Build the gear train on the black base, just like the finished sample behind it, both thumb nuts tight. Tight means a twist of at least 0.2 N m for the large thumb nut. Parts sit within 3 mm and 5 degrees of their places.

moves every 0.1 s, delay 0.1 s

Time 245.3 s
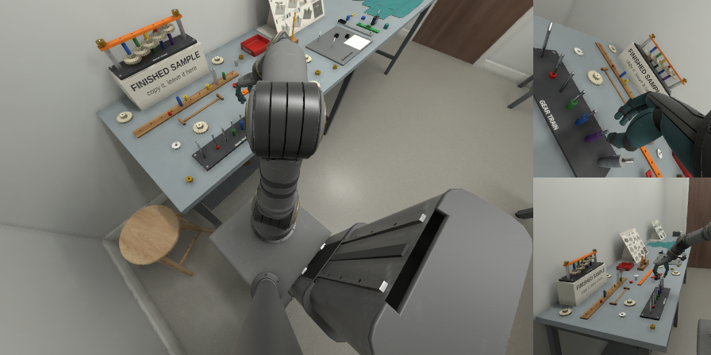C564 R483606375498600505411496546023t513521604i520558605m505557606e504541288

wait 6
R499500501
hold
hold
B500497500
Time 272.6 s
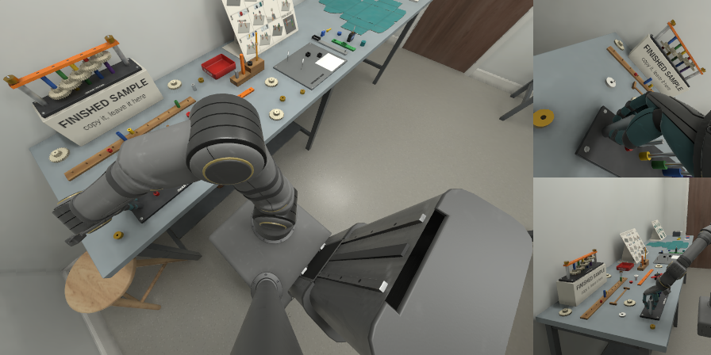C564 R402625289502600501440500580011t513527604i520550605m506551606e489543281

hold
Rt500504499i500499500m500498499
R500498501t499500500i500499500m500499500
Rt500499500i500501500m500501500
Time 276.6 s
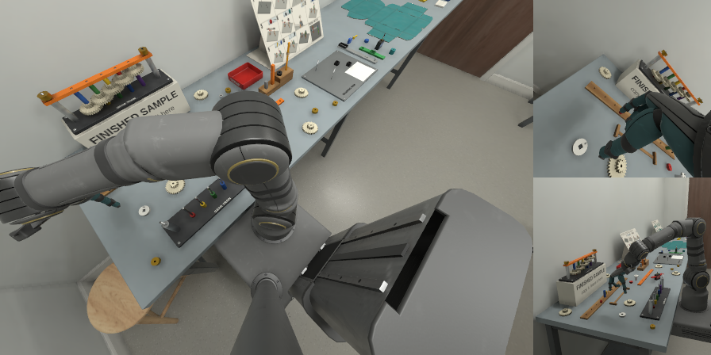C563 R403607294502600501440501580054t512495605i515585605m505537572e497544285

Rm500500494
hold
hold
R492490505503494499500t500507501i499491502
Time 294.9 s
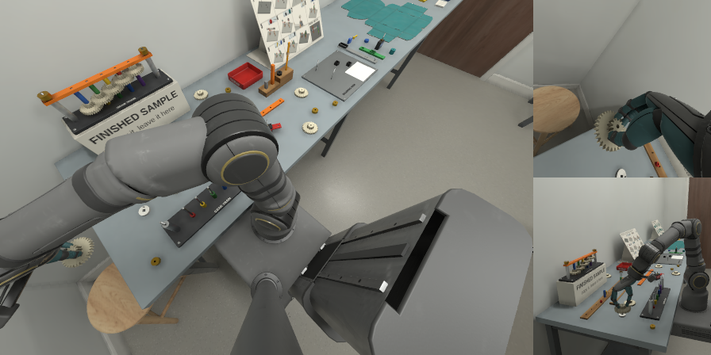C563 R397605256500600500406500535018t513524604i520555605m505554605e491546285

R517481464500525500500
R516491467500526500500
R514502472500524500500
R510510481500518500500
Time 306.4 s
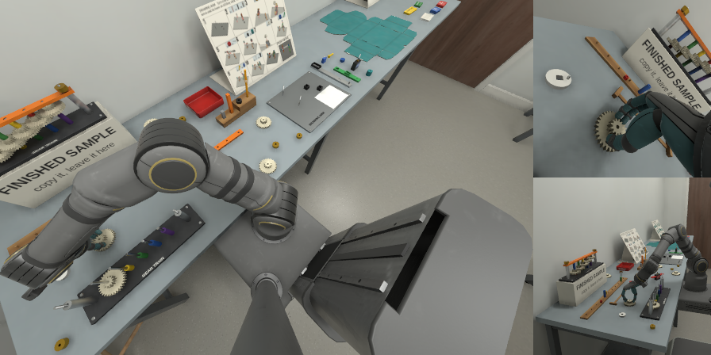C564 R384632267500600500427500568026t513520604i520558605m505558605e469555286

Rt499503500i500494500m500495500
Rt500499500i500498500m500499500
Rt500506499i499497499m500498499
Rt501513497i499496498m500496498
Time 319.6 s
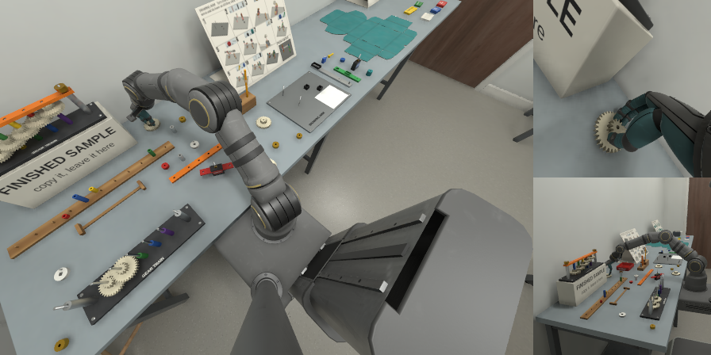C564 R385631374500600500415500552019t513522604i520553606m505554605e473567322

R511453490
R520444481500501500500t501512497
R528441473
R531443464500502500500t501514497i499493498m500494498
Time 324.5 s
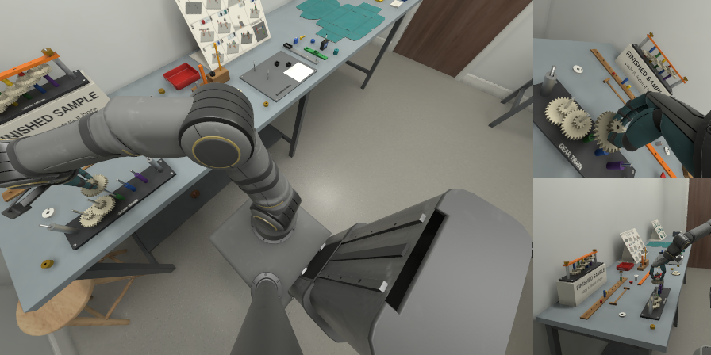C564 R382605299500600500422500563018t513523604i520553605m505554605e481545289

hold
R500507501i499491497m500494498
R499513501500499500500
R499513501
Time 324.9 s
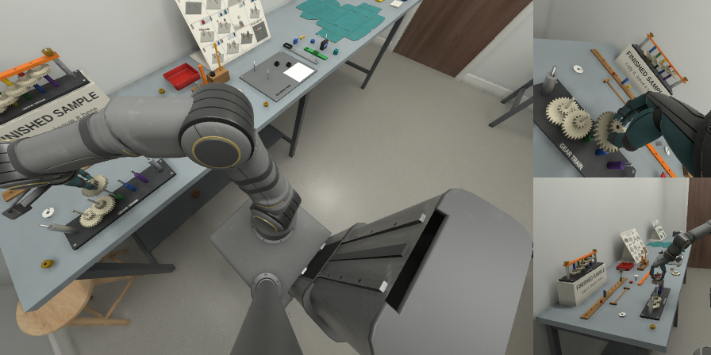C564 R381606299500600500422500563018t512523604i521553605m505554605e481545290

R500509501
hold
hold
hold
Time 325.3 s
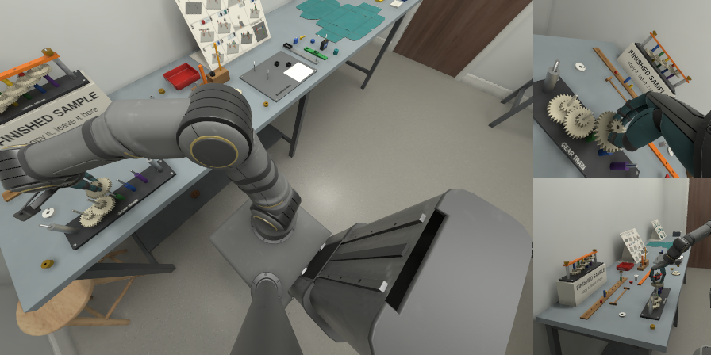C564 R381608299500600500422500562018t512523604i521553605m505554605e481546290

hold
hold
R500499501
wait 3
R500502501500502500500
R499504501501503500500
R499505501
R500505501
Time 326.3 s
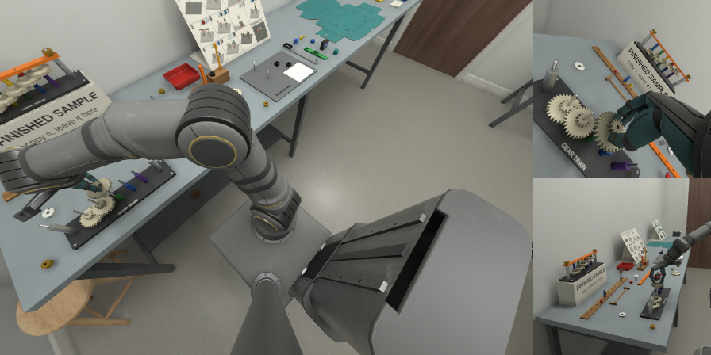C564 R381609299500600501423500564018t512523604i521553605m505554605e480546290

R500505501t503515496
R501506501
R500506501
R500506501
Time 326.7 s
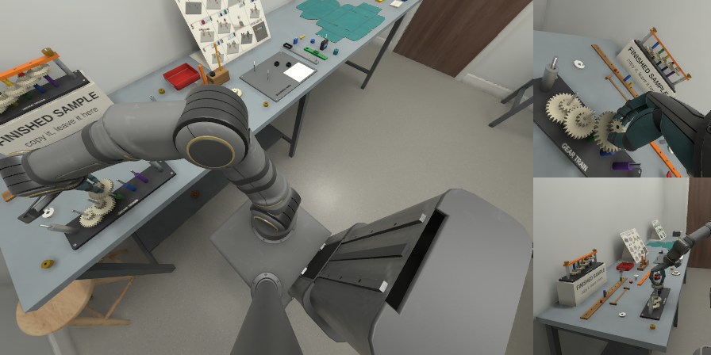C564 R381611299500600501424499564018t513523604i521553605m505554605e479546290

hold
hold
hold
hold
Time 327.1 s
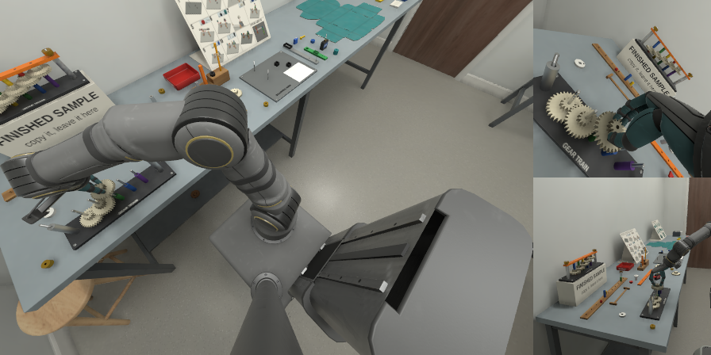C564 R381612299500600501423499564018t513523604i521553605m505554605e479546290

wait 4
R500500500
hold
hold
R500513500
R500524501
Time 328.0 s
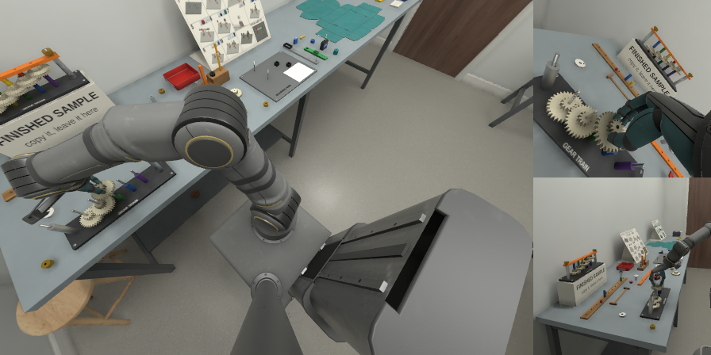C564 R381612299500600501424499564018t513523604i521553605m505554605e479546290

R500527501
R500521500
R500515500
R500512500
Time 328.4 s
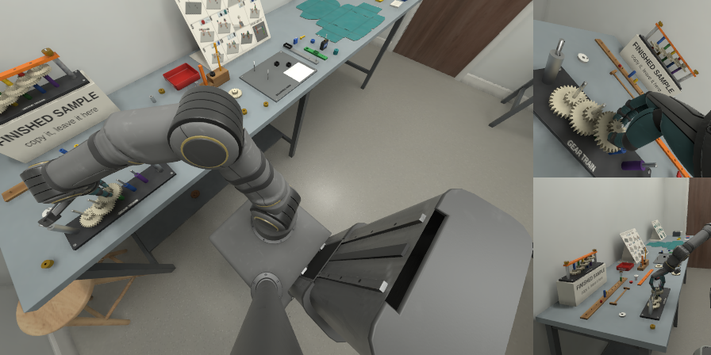C564 R381620299500600501424499564018t512523604i521553605m505554605e477547291

hold
hold
hold
hold
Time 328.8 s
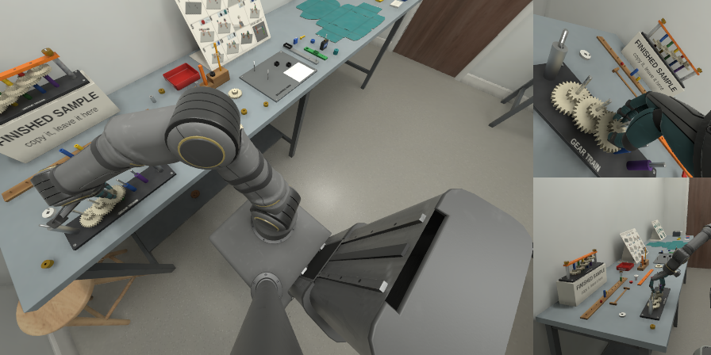C564 R381622299500600501424499564018t512523604i521553605m505554605e476548291

Ri497491497
hold
Rt503512497i498493498m500496499
Rt501504499i500497499m500499499
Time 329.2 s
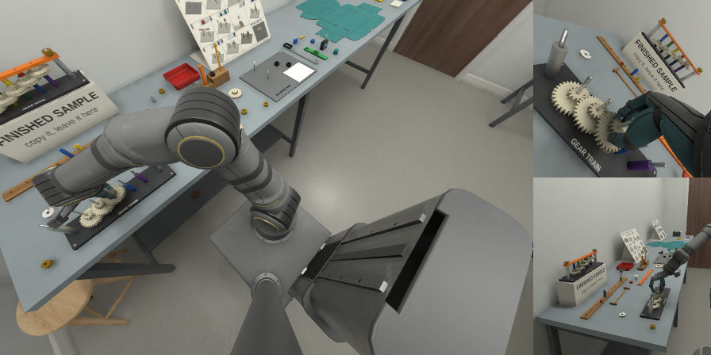C564 R381622299500600501423499564018t512523604i520553605m505554605e476548291

R500498501t500499500i501500500m500501500
Rt500499500i501501500m500501500
R500497501t500498500i500502500m500502500
Rt500498500i500503500m500502500
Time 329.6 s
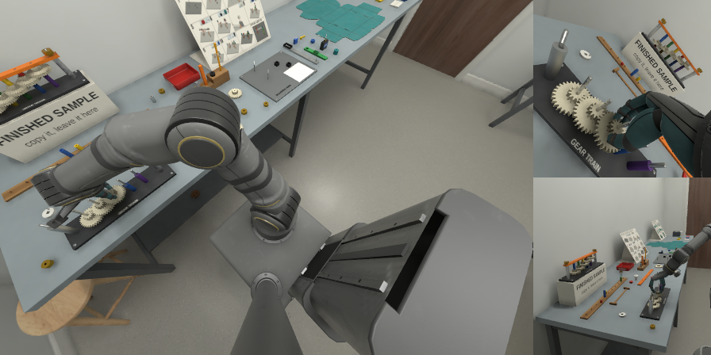C564 R381622299500600501423499564022t512520604i521554605m505556605e476548291

R501494501t500495500i500508500m500506500
R501479501t501493500i500509500m501508500
R502461502t501495500
R506445506500499500500i499503500
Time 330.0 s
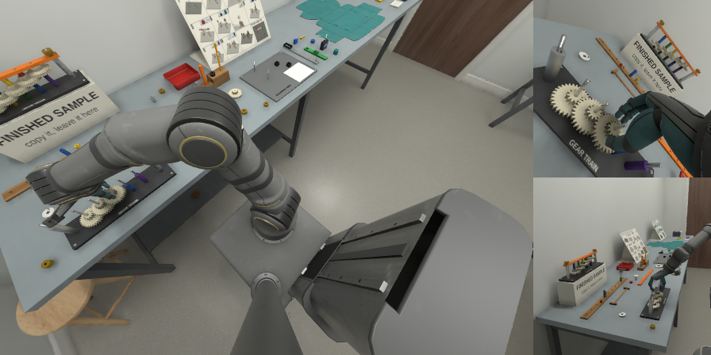C564 R381617299500600501424499564036t513515604i521563605m505563605e478547290

R514439513499497500500m500501500
R528451524499496500500
R542468535500495500500
R551487543500495500500t500501500
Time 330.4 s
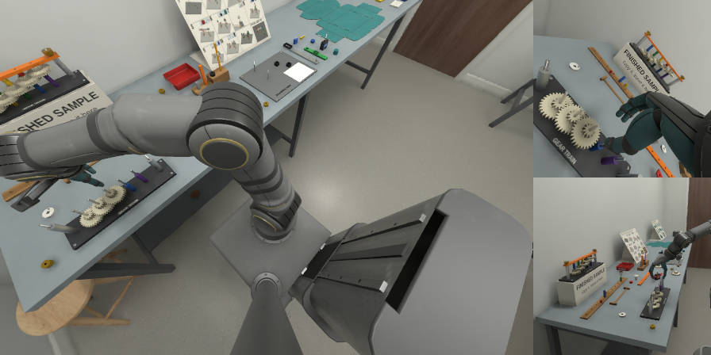C564 R388601304500600501421499562038t513514604i520564605m505564605e488543287

R556499548500496500500
R557506550500496500500
R558508550500496500500
R558509550500496500500
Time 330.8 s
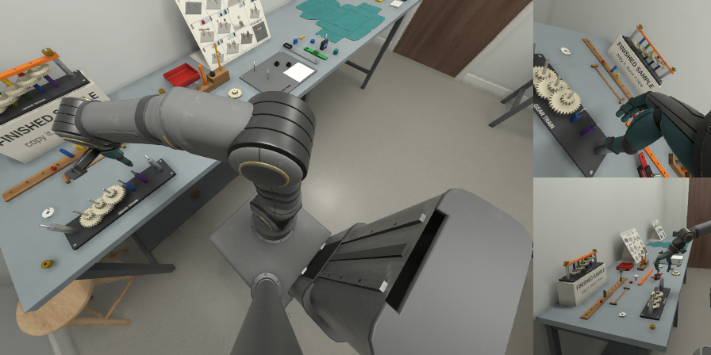C564 R405602318499600501418499558037t513515604i520564605m505564605e501542279

R558509550500495499500
R558510550500495499500
R558511550500495499500
R558511550500495500500
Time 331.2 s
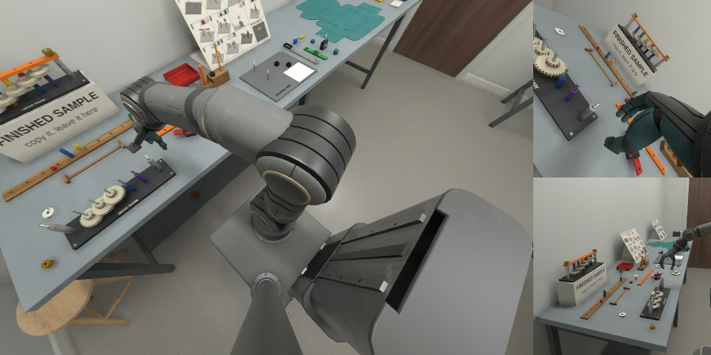C564 R423605333500600500416499554037t513515604i520564605m505564605e508542276

R558511550500495500500
R558510550500495499500
R558510549500496499500
R558511549500496499500
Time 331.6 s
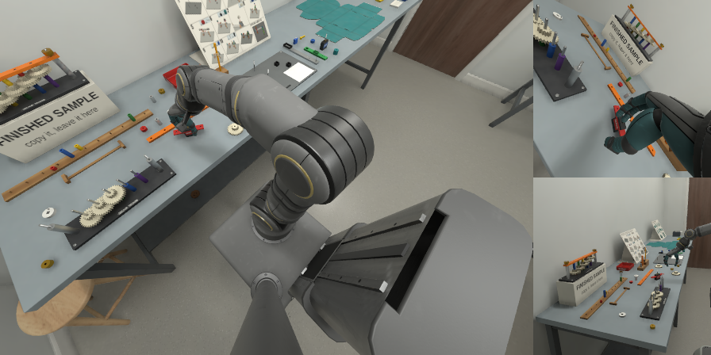C564 R441608348499600500413500549037t513515604i520564605m505564605e511542277

R558511550500496499500
R557514549500495499500
R555519547500495499500
R544531538501495500500
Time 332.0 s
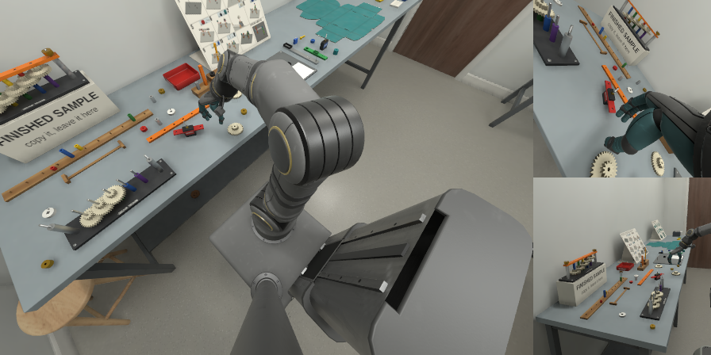C564 R458612362500600499411500545037t513515604i520564605m505564605e508542283

R532541528501496500500
R518539516
R509529508
R504516503
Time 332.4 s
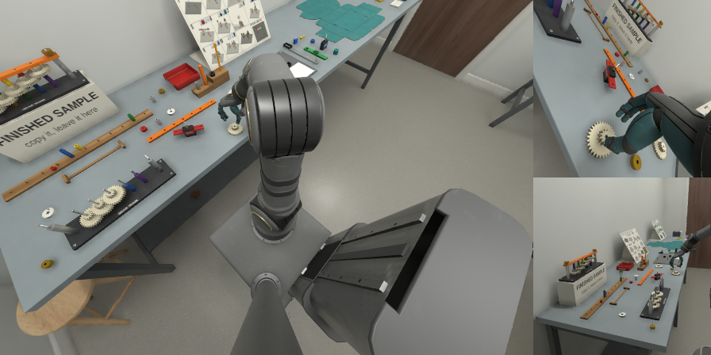C564 R466622369499600499409500542037t513515604i520564605m505564605e502542290

hold
hold
hold
hold
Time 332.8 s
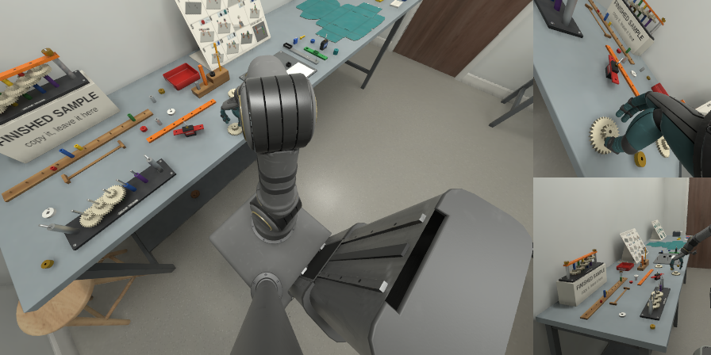C564 R467625369500600500409500542037t513515604i520564605m505564605e500542292

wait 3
R500509503500501499500
R500517505500502499500
R500521505
R500519504500502500500
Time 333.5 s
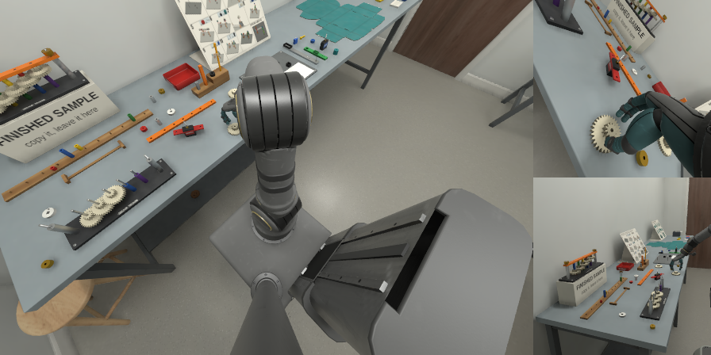C564 R467629370500600500410500543037t513515604i520564605m505564605e497543294

R500512502
hold
hold
R500501500
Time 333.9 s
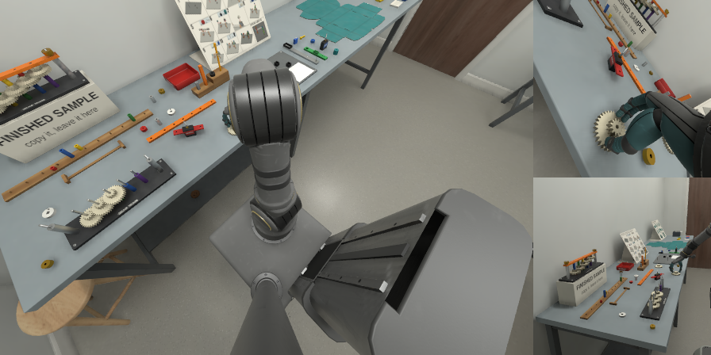C564 R467632370500600500410500544037t513515604i520564605m505564605e496543296

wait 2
Rt500502500i500497500m500497500
Rt500505500i500494500m500495500
Rm500495500
Rt500504500i500494500m500495500
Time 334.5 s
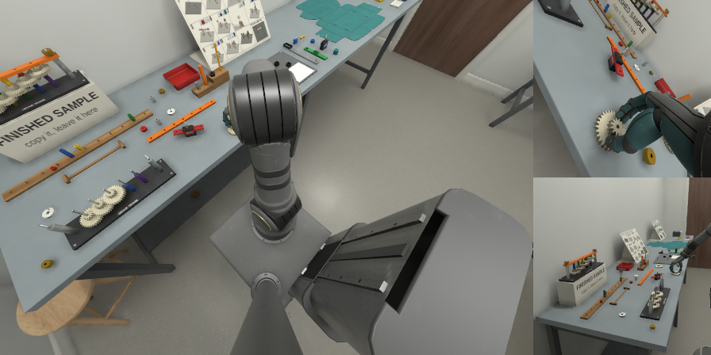C564 R467632370500600500410500544029t513518604i520559606m505560605e496543296

Rt500504500i500494500m500495500
Ri500494500m500495500
Rt500504500i500494500m500495500
Rt500501500i500498500m500499500
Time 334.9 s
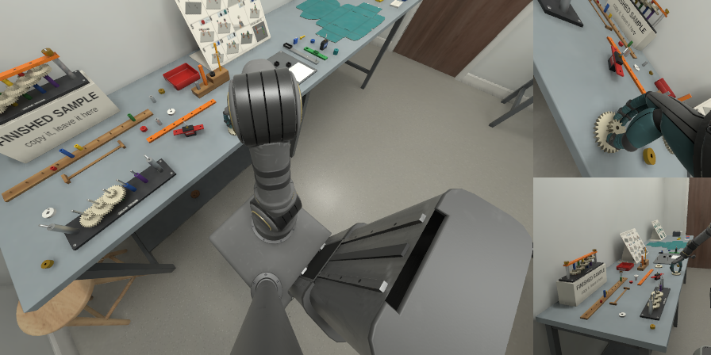C564 R467632370500600500410500544022t513520605i520554606m505556606e496543296

Rt500507499i499497499m500497499
Rt501513496i499494497m500495497
R500499501t501517495i499492497m500493497
R500494501
R499486500t501516495i498491497m500492497
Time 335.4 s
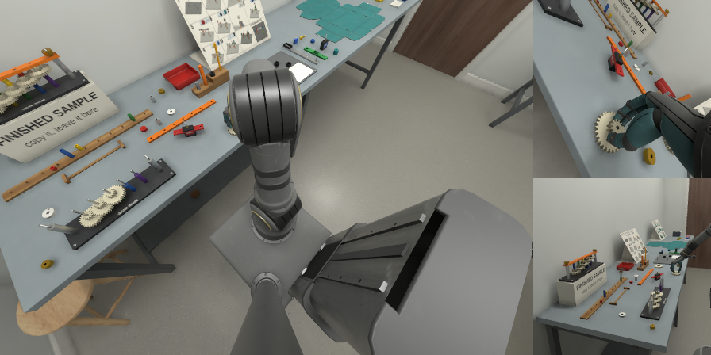C564 R467632370500600500410500544019t513522604i521553605m505554605e496543296

R494470495500502500500t502515496
R486456488500503500500i498490497
R472454477500505500500
R459460466500506500500
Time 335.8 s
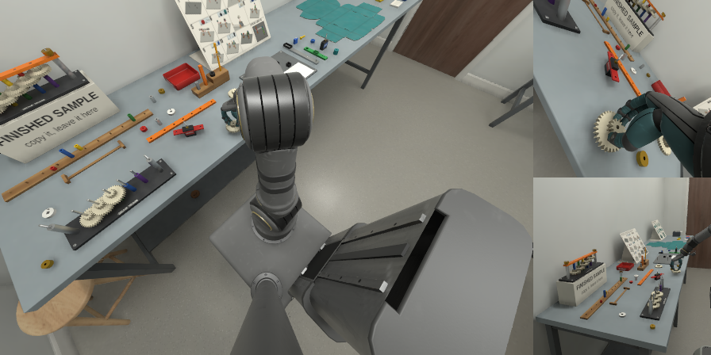C564 R465623368500600500411500546018t513523604i521553605m505554605e503542288

R449469458500506500500
R444474453500506500500
R442478452500506500500
R441479451500506501500
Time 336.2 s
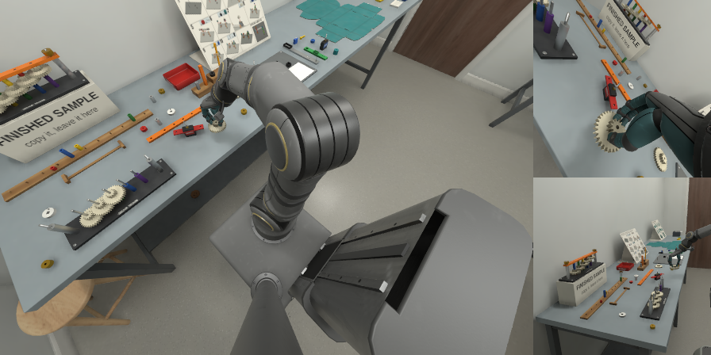C564 R450613356501600500414501551018t513522604i521552605m506553605e510542280

R441480451500506501500
R441480450500507501500
R441480450499507501500
R441480450499506501500
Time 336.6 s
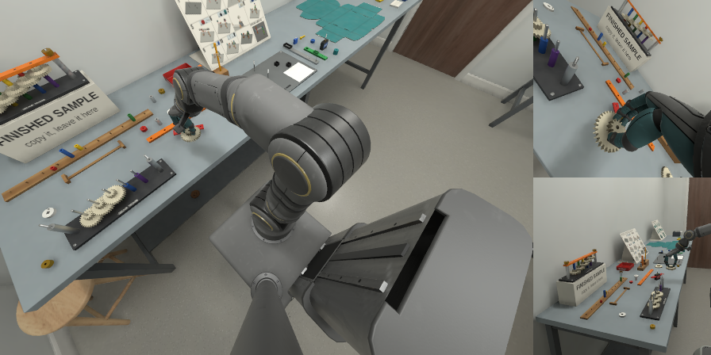C564 R434608343501600501417501556018t513522604i521552605m506553605e510542277

R441480450499506501500
R441481450499506501500
R441481450500506501500
R442481451500506501500
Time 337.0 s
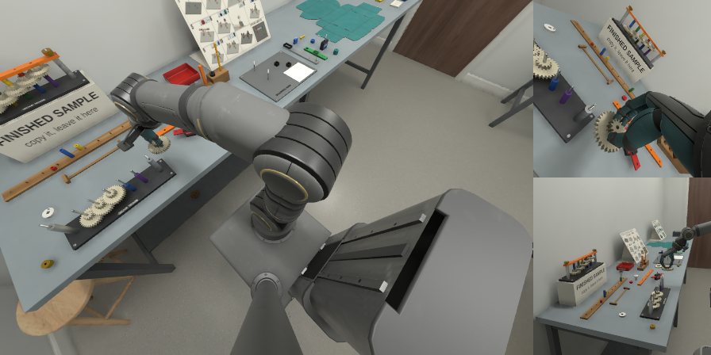C564 R413601326501600500421501562018t513522604i521552605m506553605e503542278

R442486451500506501500
R444495452499507501500
R454515461499507501500
R466532472499506501500t503516495
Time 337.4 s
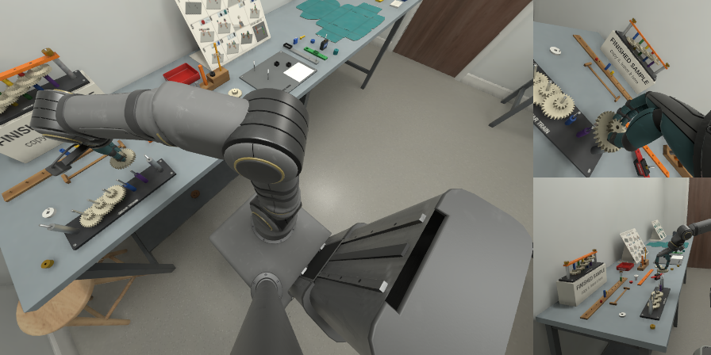C564 R395598312501600500426501567018t513522604i521552605m506553605e492542285

R481535484
R491528493
R497516498
R499508500500500501500
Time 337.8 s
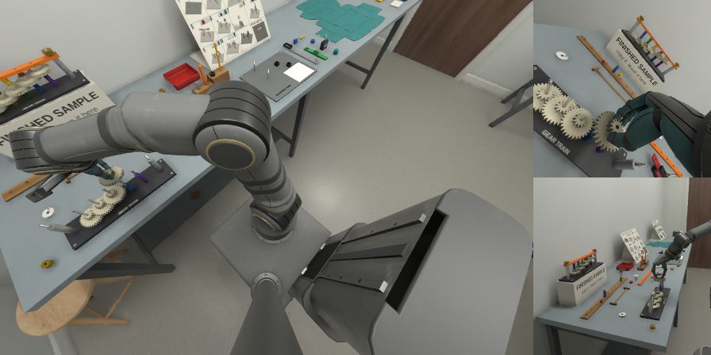C564 R389606306501600499429501570018t514523604i521553605m506553605e486544288

hold
hold
R501499501
hold
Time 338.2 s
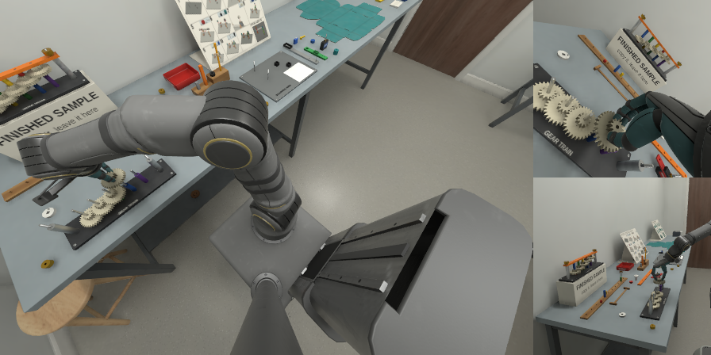C564 R389609306500600500429500570018t514523604i521553605m506553605e486544288

hold
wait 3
R500501501500499500500
R500503502501498500500
R500505502501497500500
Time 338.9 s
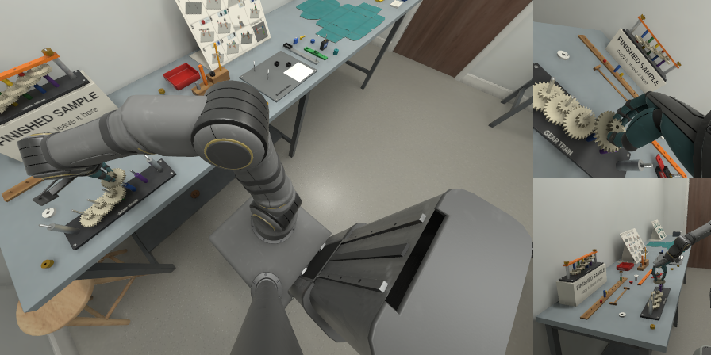C564 R389608306500600500429500570018t514523604i521553605m506553605e486544288

R500506502
R500506501
R500506501
R500507501m500494498
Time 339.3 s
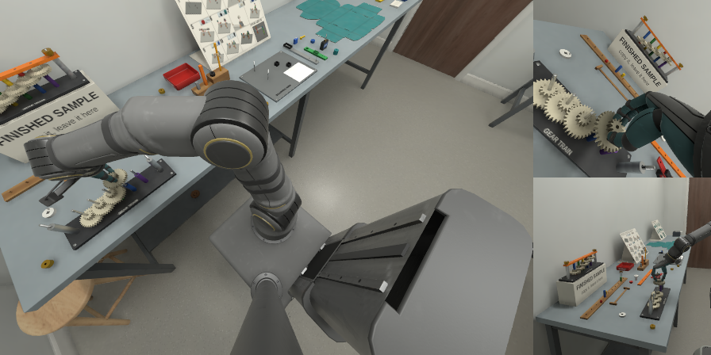C564 R389610307500600501427500568018t514523604i521553605m506553605e486544288

R500507501
R500507501
R500507501
R500507501
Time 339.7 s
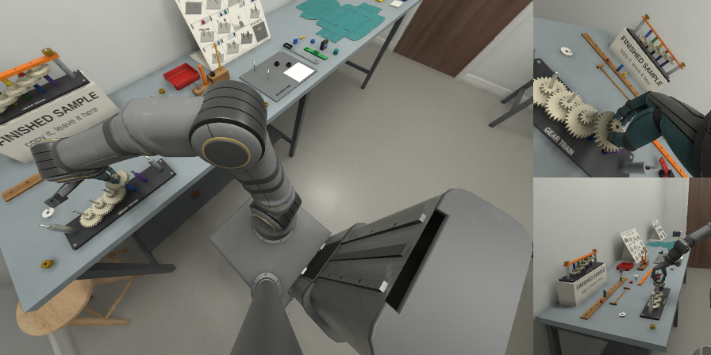C564 R389613307500600501427500568018t514523604i521553605m506554605e485544289

R500507501
R500507501
R500507501
R500507501
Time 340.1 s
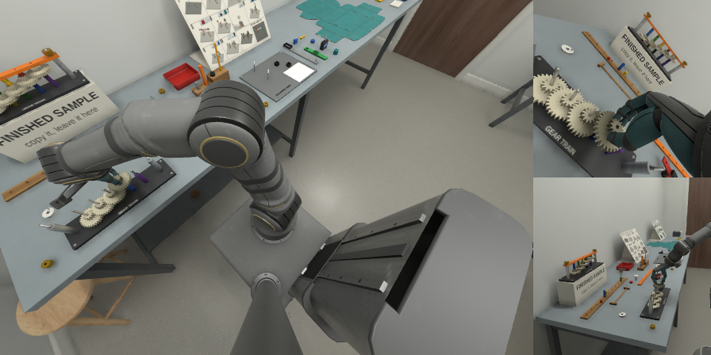C564 R389615307500600501427500568018t514523604i521553605m506554605e485544289

R500507501
R501507501
R501507501
R500507501
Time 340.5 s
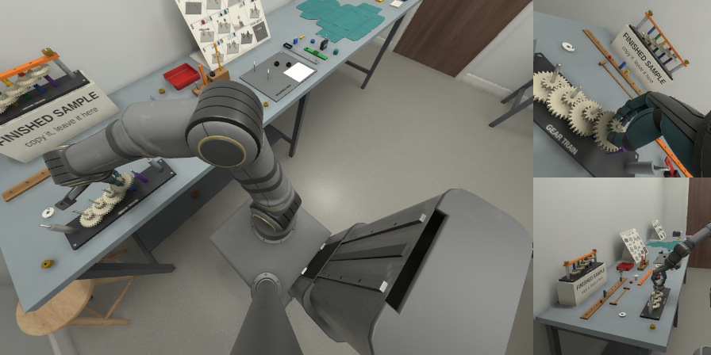C564 R389617307500600501427500568018t514523604i521553605m506554605e484545289

R500507500
R500505500
hold
R500501501
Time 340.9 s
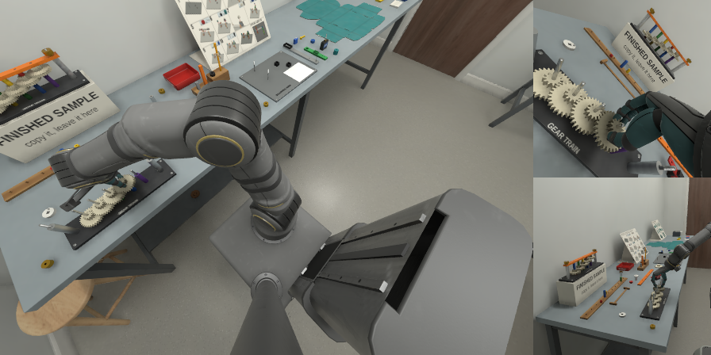C564 R389619307500600501427500568018t514523604i521553605m506554605e483545290

hold
hold
hold
Rt501508498i498495499m500497499
